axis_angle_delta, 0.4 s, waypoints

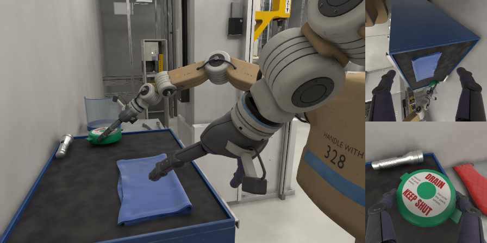R 612 -651 43, 73 -24 -64, -31 -95 0, 116, tips 0 -67 147, 0 66 147. L 438 -4 149, 27 -57 -78, 96 9 28, 126, tips 0 74 146, 0 -74 146. Camera 556 364 355, -23 -93 -27, -97 24 -1

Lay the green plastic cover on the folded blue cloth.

right position: -1.1 2.5 2.6; rotation: 0.05 0.02 1.00 2.8; gripper: 10.1; thumb: 0.0 1.9 0.3; index: 0.0 -2.9 0.3
left position: 0.0 0.0 0.0; thumb: 0.0 0.1 0.0; index: 0.0 0.0 0.0
